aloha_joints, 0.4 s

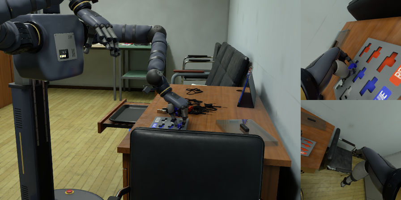R joints 114 63 -84 123 -97 89 -120, 470 -237 1117, 0 0 -100, 100 0 0, 96, tips 15 -12 123, 21 106 124, 4 106 125, -13 107 122, -28 104 102. L joints 91 30 -122 98 35 -56 91, 597 130 789, 9 11 -99, -99 9 -9, 7, tips 15 -31 124, 16 -61 126, 7 -44 65, -10 -42 58, -22 -41 52. Torso joints 641. Base. Camera 1122 -1148 1234, -45 86 -24, 89 46 1
[1.586, 0.522, -2.124, 1.718, 0.615, -0.979, 1.586, 0.07, 0.015, -0.031, 0.124, 0.016, -0.061, 0.126, 0.007, -0.044, 0.065, -0.010, -0.042, 0.058, -0.022, -0.041, 0.052, 1.997, 1.093, -1.459, 2.140, -1.701, 1.555, -2.099, 1.00, 0.015, -0.012, 0.123, 0.021, 0.106, 0.124, 0.004, 0.106, 0.125, -0.013, 0.107, 0.122, -0.028, 0.104, 0.102, 0.641, 0.000, 0.000, 0.000]

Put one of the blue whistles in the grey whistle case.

[1.581, 0.521, -2.126, 1.715, 0.606, -0.979, 1.590, 0.14, 0.015, -0.026, 0.124, 0.016, -0.066, 0.126, 0.007, -0.044, 0.066, -0.010, -0.043, 0.057, -0.021, -0.041, 0.052, 1.996, 1.091, -1.460, 2.138, -1.701, 1.555, -2.099, 1.00, 0.015, -0.012, 0.123, 0.021, 0.106, 0.124, 0.004, 0.106, 0.125, -0.013, 0.107, 0.122, -0.028, 0.104, 0.102, 0.641, 0.000, 0.000, 0.000]
